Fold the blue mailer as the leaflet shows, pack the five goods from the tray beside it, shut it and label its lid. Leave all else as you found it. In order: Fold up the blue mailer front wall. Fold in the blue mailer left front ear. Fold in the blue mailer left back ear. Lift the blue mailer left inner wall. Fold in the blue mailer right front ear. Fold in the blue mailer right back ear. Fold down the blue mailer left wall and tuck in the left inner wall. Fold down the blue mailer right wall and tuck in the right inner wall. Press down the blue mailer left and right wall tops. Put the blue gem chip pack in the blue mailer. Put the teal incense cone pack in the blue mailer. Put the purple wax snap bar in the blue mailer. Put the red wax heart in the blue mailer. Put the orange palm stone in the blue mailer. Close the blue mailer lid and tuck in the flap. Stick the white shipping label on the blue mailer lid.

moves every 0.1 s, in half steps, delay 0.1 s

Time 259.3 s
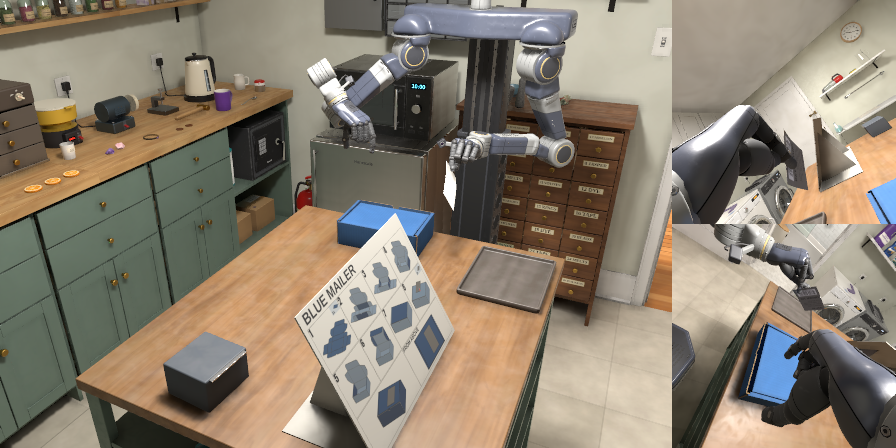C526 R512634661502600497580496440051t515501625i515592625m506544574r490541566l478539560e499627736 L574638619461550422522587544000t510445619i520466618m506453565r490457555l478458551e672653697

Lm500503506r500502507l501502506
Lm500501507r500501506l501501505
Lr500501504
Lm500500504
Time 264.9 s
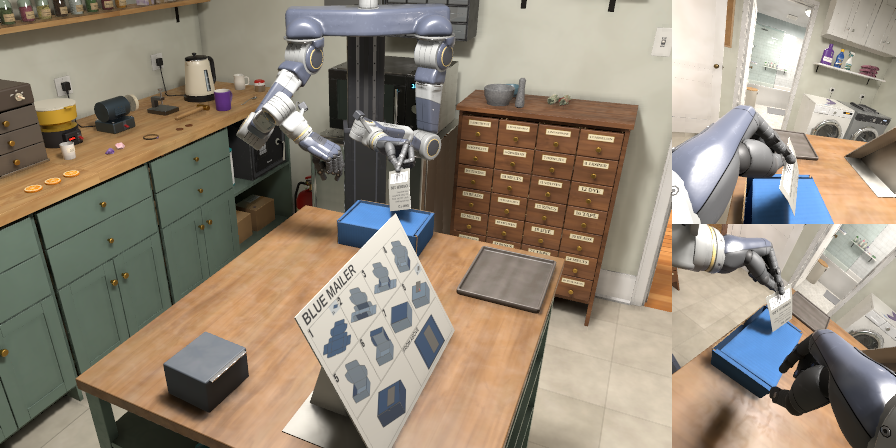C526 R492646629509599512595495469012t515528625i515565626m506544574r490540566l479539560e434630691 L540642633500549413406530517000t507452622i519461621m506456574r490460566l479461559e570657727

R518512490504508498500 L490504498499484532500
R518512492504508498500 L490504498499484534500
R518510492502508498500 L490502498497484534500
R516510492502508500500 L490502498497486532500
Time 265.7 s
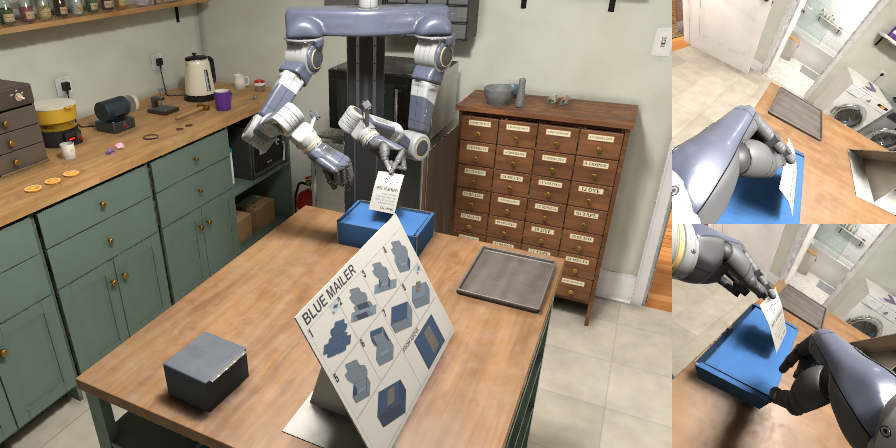C526 R498651625512598517591496460012t515528625i515565626m506544574r490540566l479539560e438631689 L536643631497547412401486495000t507452622i519461621m506456574r490460566l479461559e561654720

R502498502
L502498504
hold
hold
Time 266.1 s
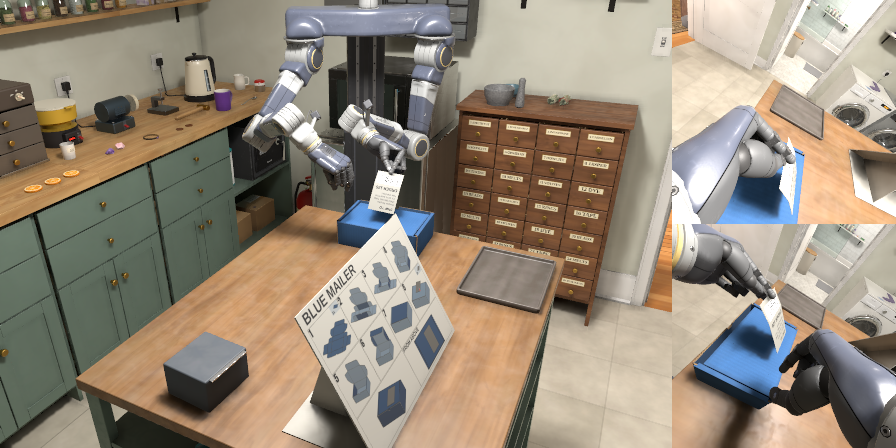C526 R498651625512598517591496459012t515528625i515565626m506544574r490540566l479539560e438631689 L536643631497547412401484495000t507452622i519461621m506456574r490460566l479461559e560654719

hold
R504498502
hold
R502498502
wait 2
R522510494 L494522496494502498500
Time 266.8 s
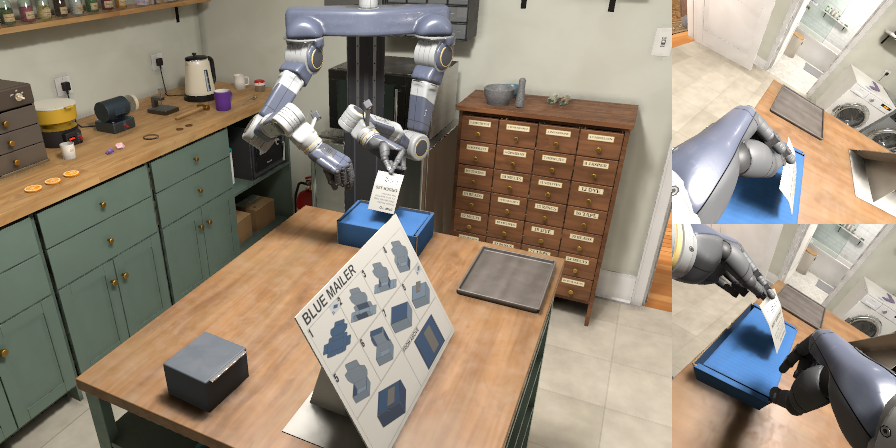C526 R499651625512598517591496459012t515528625i515565626m506544574r490540566l479539560e438631689 L536643631497547412401484495000t507452622i519461621m506456574r490460566l479461559e560654719

R544522489e518496482 L488546492492504496500
R548524487e520494482 L492546496494504496500
R542518487e520496482 L500532502496502498500
R542518489 L506526510
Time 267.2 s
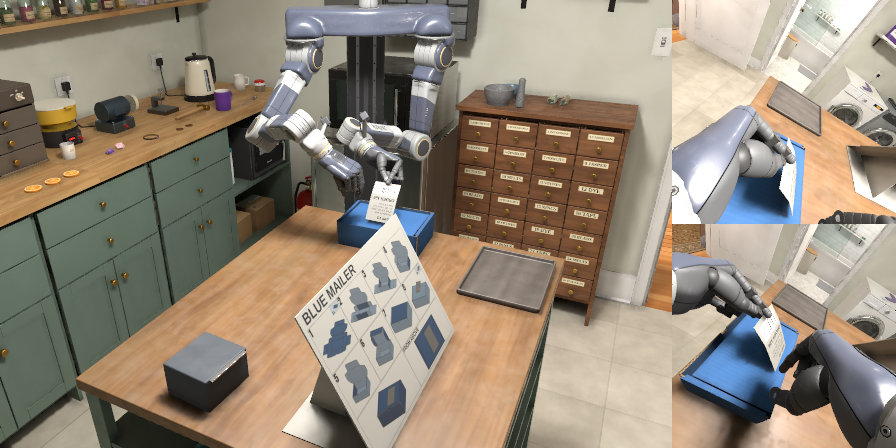C526 R508655622512598517591496459012t515528625i515565626m506544574r490540566l479539560e442630685 L534652629497543410401487498000t507452622i519461621m506456574r490460566l479461559e563655722

R542520489 L510524516498500500500
R542520487 L512524520
R544520487 L512526522
R544524487 L510530518
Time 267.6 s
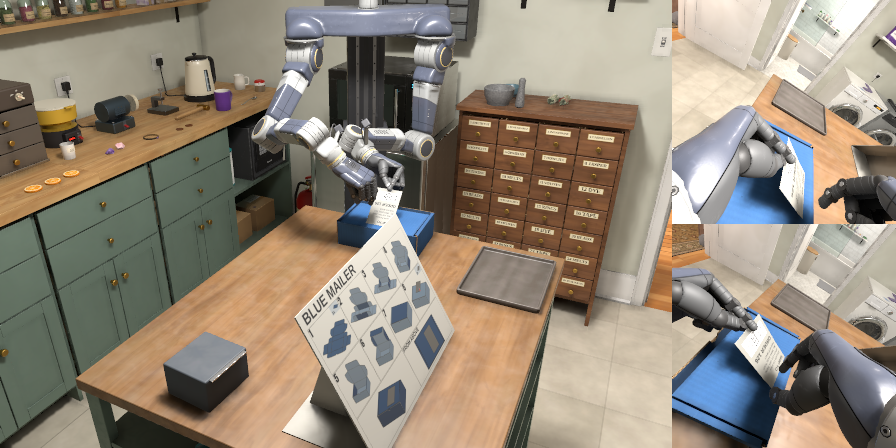C526 R516660619512598517591496459012t515528625i515565626m506544574r490540566l479539560e446630683 L535657633497542409401487498000t507452622i519461621m506456574r490460566l479461559e565656724

R540530487 L506534514
R536534487 L504540512
R530534489 L504540512
R516522494 L504526508
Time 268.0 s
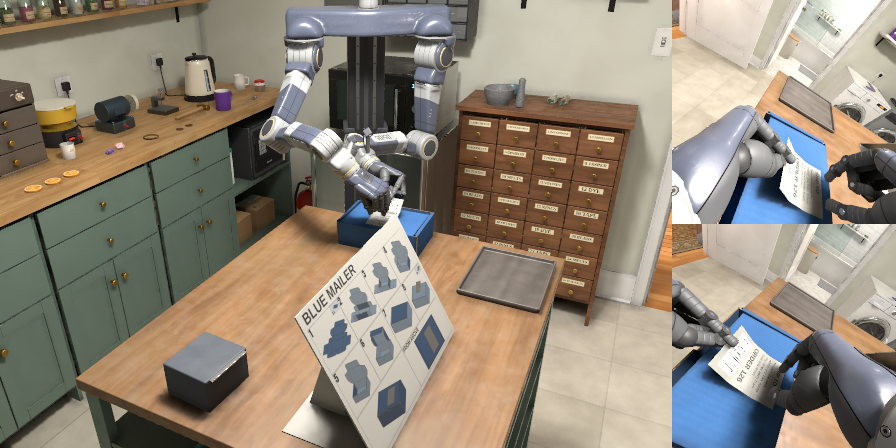C526 R524667615512598517591496459012t515528625i515565626m506544574r490540566l479539560e453630680 L537665635497542409401487498000t507452622i519461621m506456574r490460566l479461559e569657728

R506506500 L502508504
hold
hold
hold
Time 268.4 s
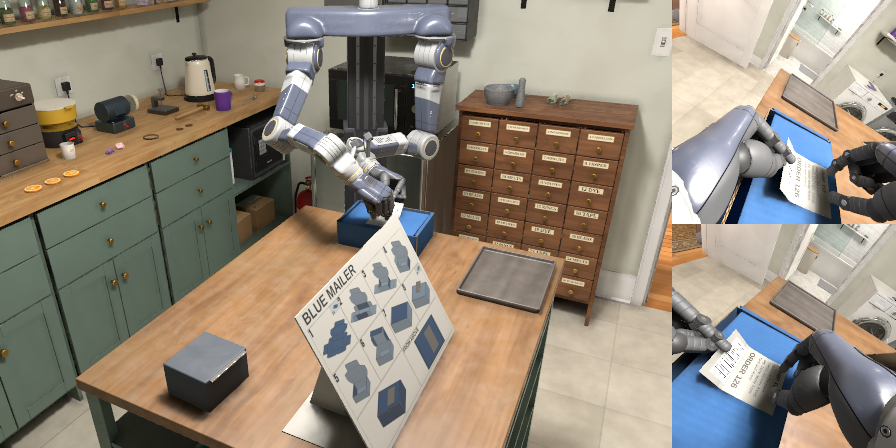C526 R525669615512598517591496459012t515528625i515565626m506544574r490540566l479539560e455630679 L537667636497542409401487498000t507452622i519460621m506456574r490460566l479461559e570657729

hold
R500508502
R500516504
R500518504
R500514504
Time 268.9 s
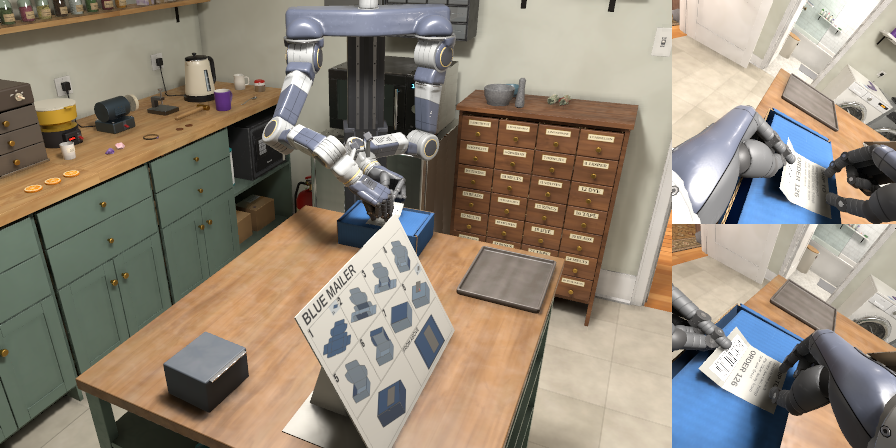C526 R525670615512598517591496459012t515528625i515565626m506544574r490540566l479539560e455631680 L537667636497542409401487498000t507452622i519460621m506456574r490460566l479461559e570657729

R502494508
R506480516 Li498489504
R514478526e490500504
R517490534
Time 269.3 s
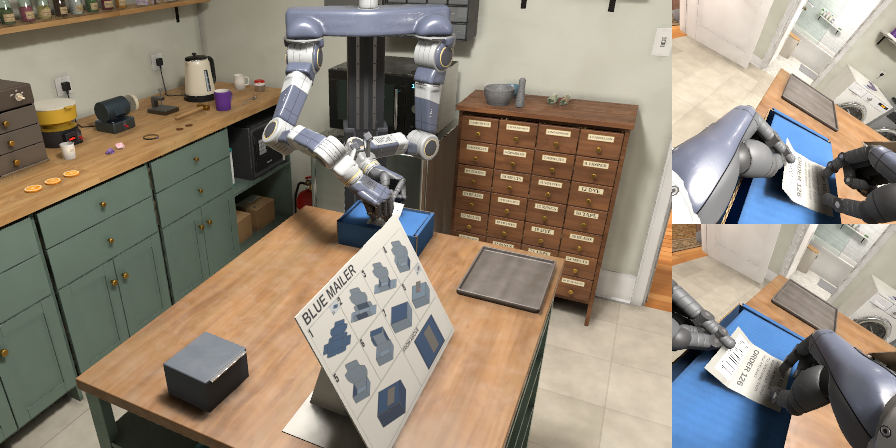C526 R526670616512598516591496459012t515528625i515565626m506544574r490540566l479539560e454631680 L537667636497542409401487498000t507452622i519460622m506456574r490460566l479461559e570657729

R513504530
R508512520 L500500502
R506520512
R506522506
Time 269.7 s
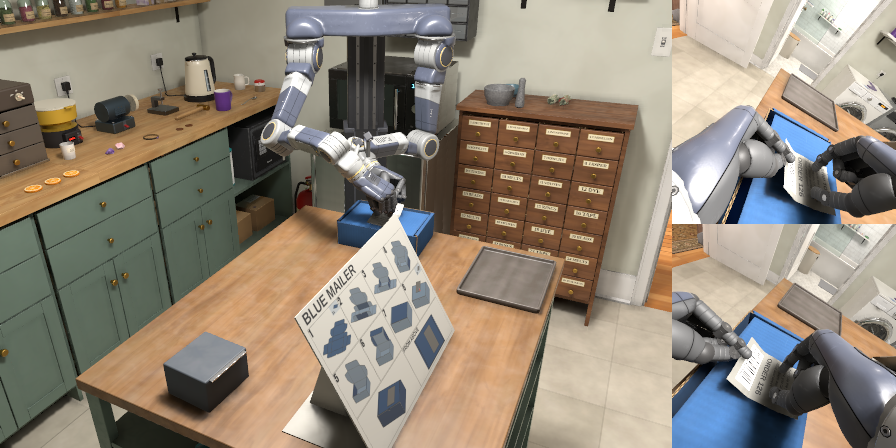C526 R528670622512598516591496459012t515528625i515565626m506544574r490540566l479539560e453633683 L537667636497542409401487498000t507452622i518459622m506456574r490460566l479461559e570657729

R504514504
L502498502
Rt499500500
hold
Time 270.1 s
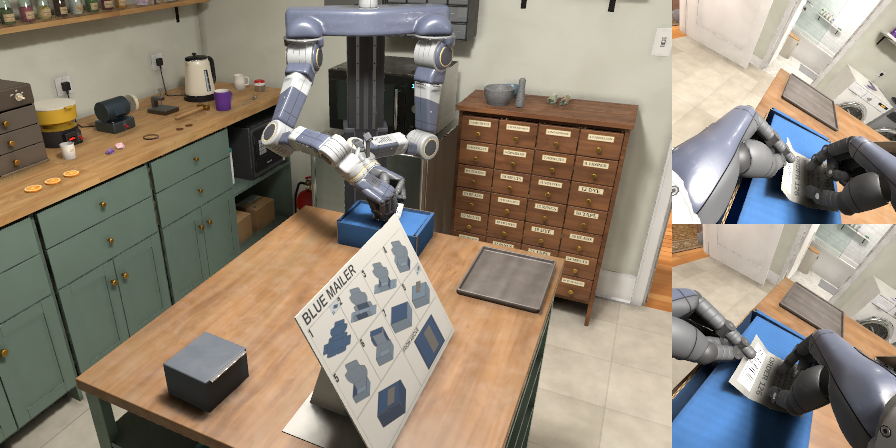C526 R529672622512598516591495459012t516528624i515565626m506544574r490540566l479539560e453634684 L537668636497542409401487498000t506453622i519459622m506456574r490460566l479461559e570657728

hold
Rt498500500
hold
Rt498499500 L504498502
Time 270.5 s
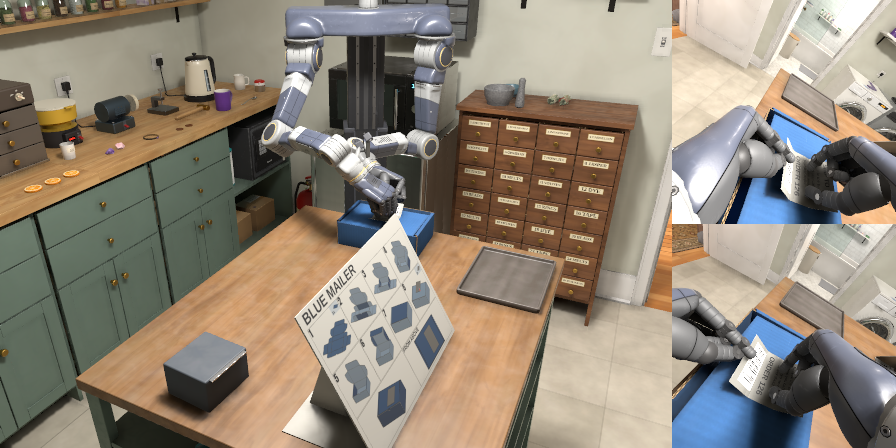C526 R529672622512598516591496459012t516528624i515565626m506544574r490540566l479539560e453634683 L537668636497542409401487498000t506453622i519459622m506456574r490460566l479461559e570657728

hold
hold
L502498502
hold
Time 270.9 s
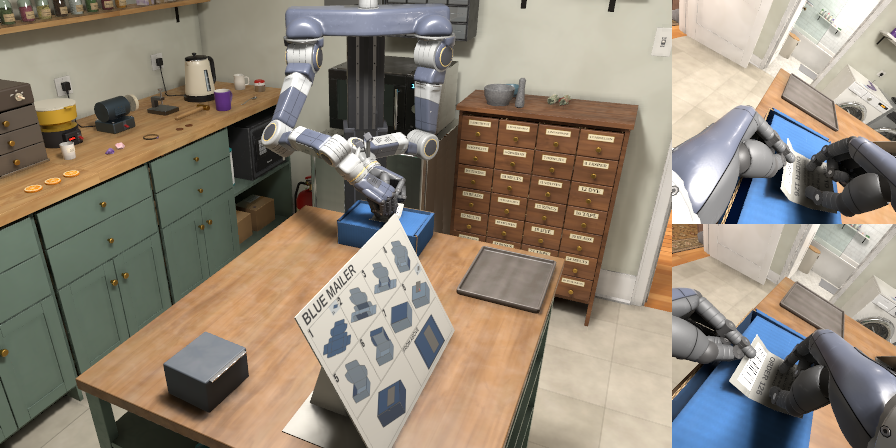C526 R529672622512598517591496459012t516528624i515565626m506544574r490540566l479539560e453634683 L537668636497542409401487498000t506453622i519459622m506456574r490460566l479461559e570657729

Lt500501500i498488504
Rt497499501 Lt500501500i499492502
Lt501500500i500492503
R500510502 Li501492503
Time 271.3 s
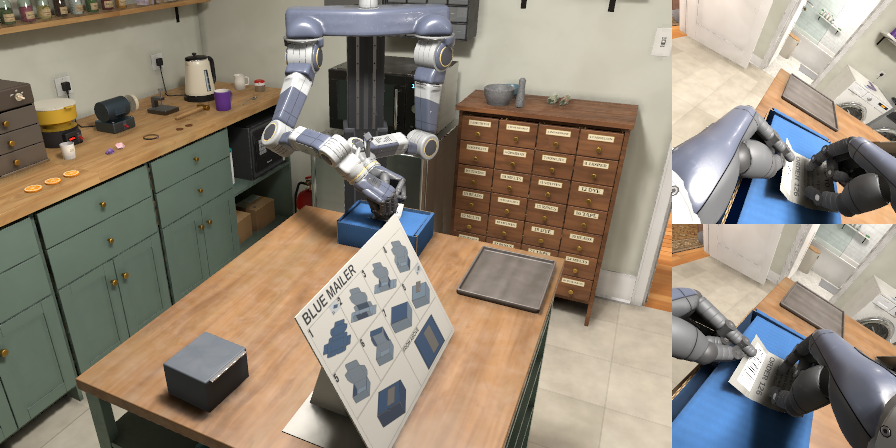C526 R529672622512598517591496459012t516528624i515565626m506544574r490540566l479539560e453634683 L537668636497542409401487498000t504453621i518456623m506456574r490460566l479461559e570657729

Li502492503
Li502492502
Li501492502
hold
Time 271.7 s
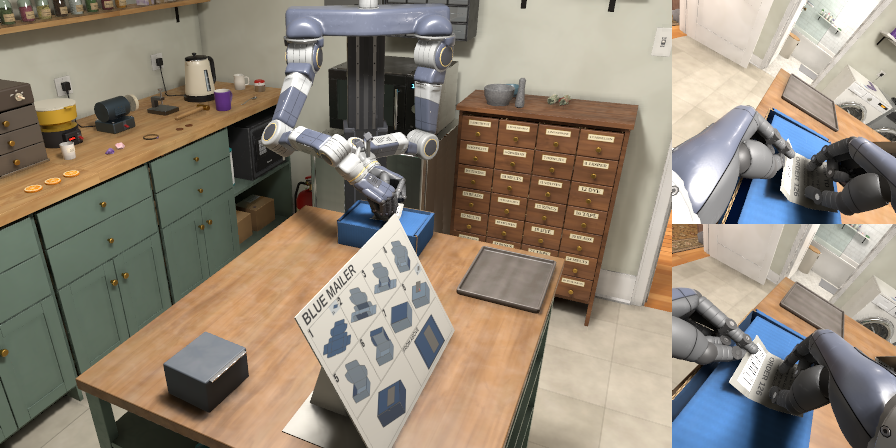C526 R529672622512598516591496459011t515528625i515565626m506544574r490540566l479539560e454634683 L537667636497542409401487498000t505453621i520452625m506456574r490460566l479461559e570657729

hold
hold
L504498504
L506498508
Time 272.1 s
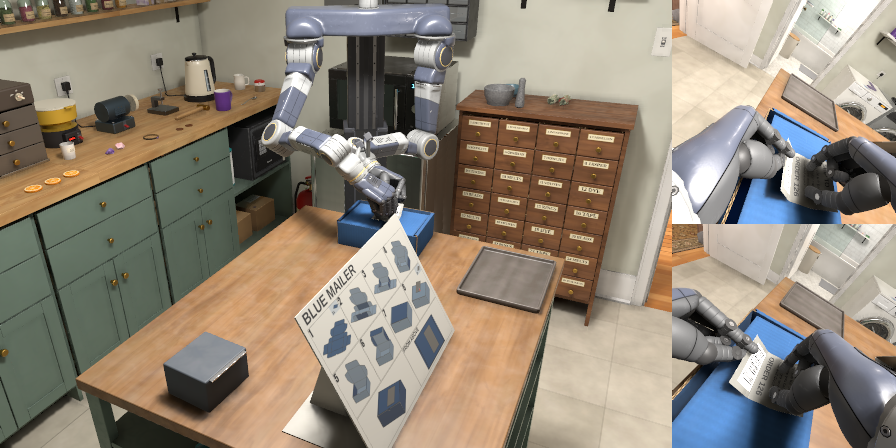C526 R529672622512598517591496459011t516528625i515565626m506544574r490540566l479539560e454634683 L537667636497542409401487498000t505453622i520452625m506456574r490460566l479461559e570657729

Rt496498500 L508498512
L508496514
L508496514i497492502
L510494514i497492502
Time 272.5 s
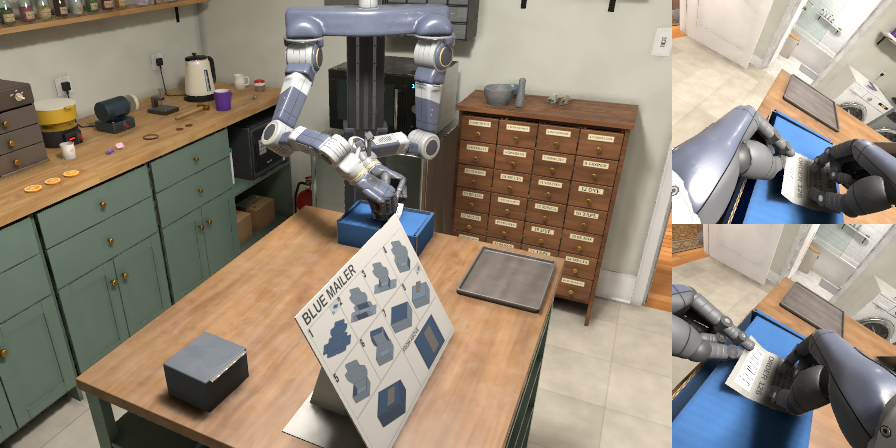C526 R529672622512598517591496459011t516528624i515565626m506544574r490540566l479539560e454634683 L538667637497542409401487498000t504456623i520451625m506456574r490460566l479461559e571657730

Rt495497500 L510494514i496492502
L508496514i497492501
Rt496496500 L508498514i498492501
L508498514i498492501
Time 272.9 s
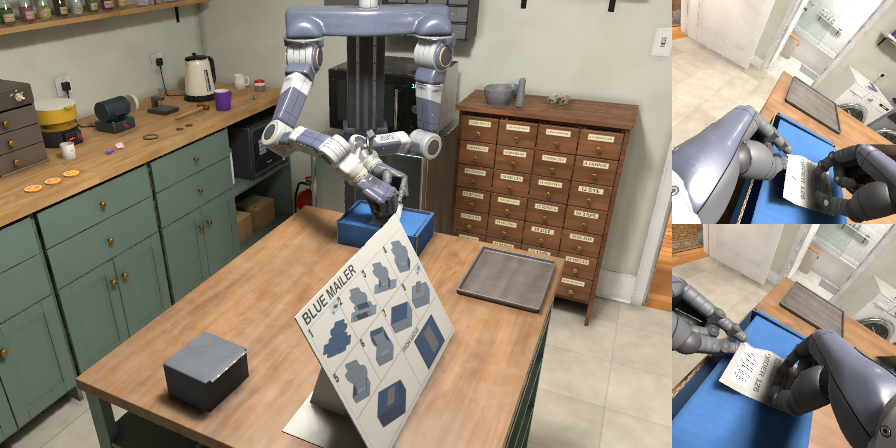C526 R529672622512598517591496459011t514529624i515565626m506544574r490540566l479539560e454634683 L539667640497542409401487498000t505457623i516443627m506456574r490460566l479461559e573657732

L506498512i500492501
R500500502t499496501 L500500500i503492502
R500500500 L498500496i504492502
Li504492501
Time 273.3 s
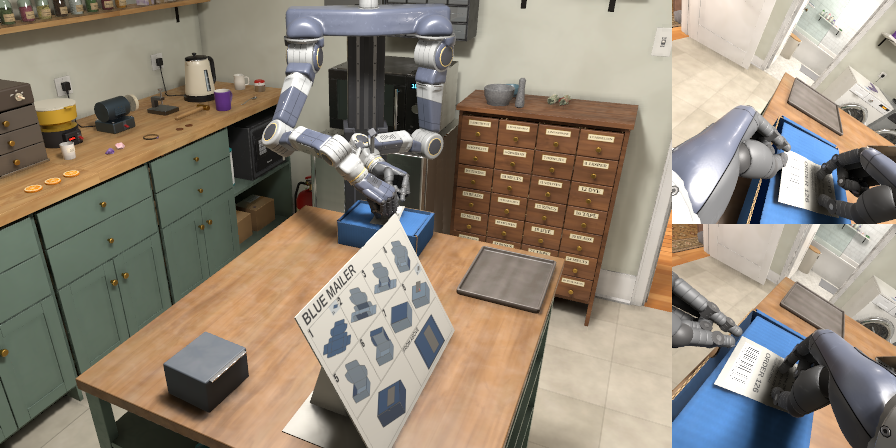C526 R529672622512598517591496459012t512527624i515565626m506544574r490540566l479539560e454634683 L540666641497542409401487498000t507453622i517436628m506456574r490460566l479461559e573657732

Rt500497501 Li502492501
Rt500498501 Li501492500
Li501492500
Rt501498501 L502500504i501492500
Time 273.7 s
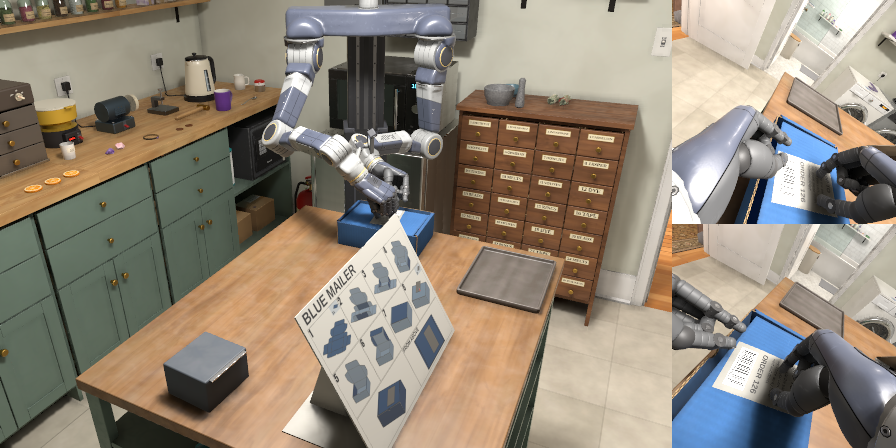C526 R529672622512598516591496459013t513527624i515565626m506544574r490540566l479539560e454634683 L540666641497542409401487498000t507453622i520430629m506456574r490460566l479461559e573657732

R498504504 L504500508i501492500
R498506506 L504498512i501492500
R500508508t502498500 L504498512i501492500
R500510508 L504498512i500492500
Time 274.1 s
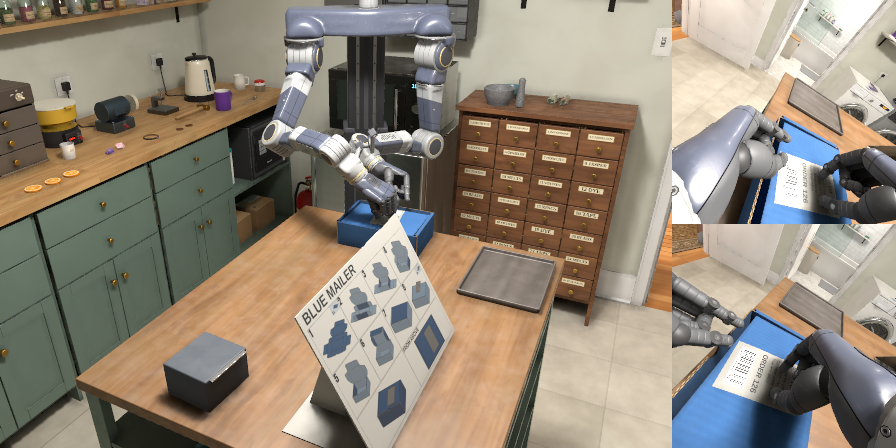C526 R529672622512598516591495459012t513528625i515565626m506544574r490540566l479539560e453634684 L540666642497542409401487498000t507453622i521425629m506456574r490460566l479461559e574657733

R500512508 L504500512i500492499
R500514508t503497501 L504500512i500492499
Li501492499
R502500500500500500500t504496501 L500500498
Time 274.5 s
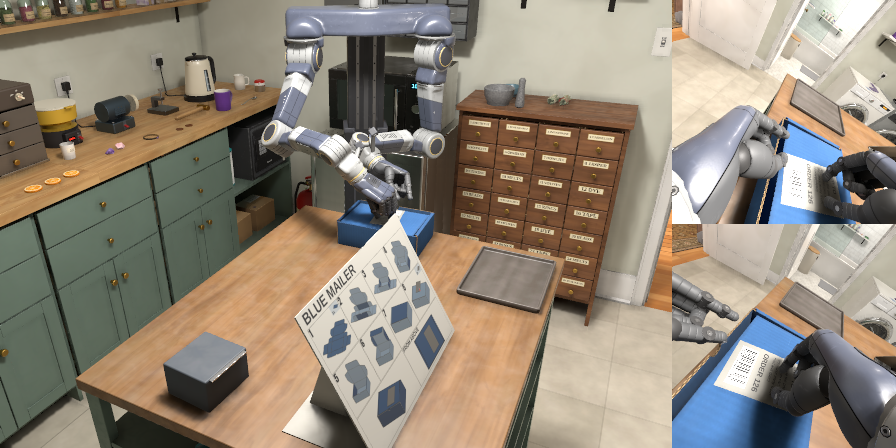C526 R529672622512598516591495459011t513529624i515565626m506544574r490540566l479539560e453634684 L541666645497542409401487498001t507453622i521418629m506456574r490460566l479461559e576657734

Li501492499
Rt503496501 Li500492499
Rt501499500
Rt500500501 Li500496499
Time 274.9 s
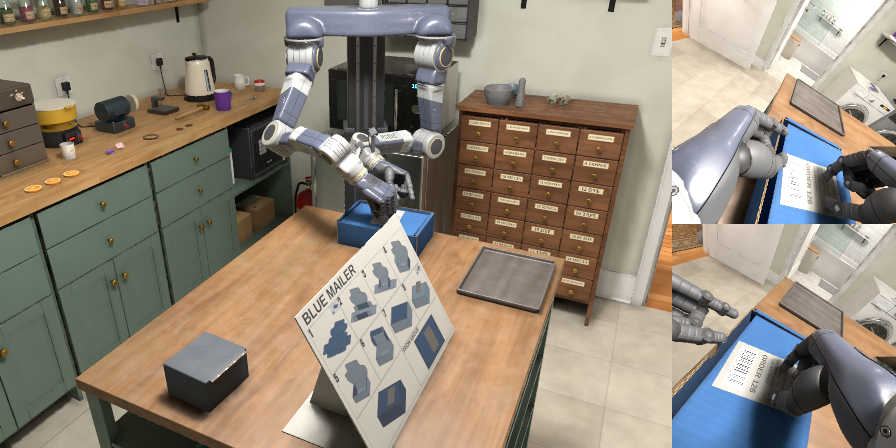C526 R529672622512598516591495459014t517526625i515565626m506544574r490540566l479539560e453634684 L541667644497542409401487498004t507453622i522411629m506456574r490460566l479461559e575657734

Rt499500500 Li500499500
R502502502502500502500 L506494502500504500500i500502500
R504504502504500506500t499500500 L522482504500512500500i500504500
R504504502504500508500 L538474503500520500500i500503500
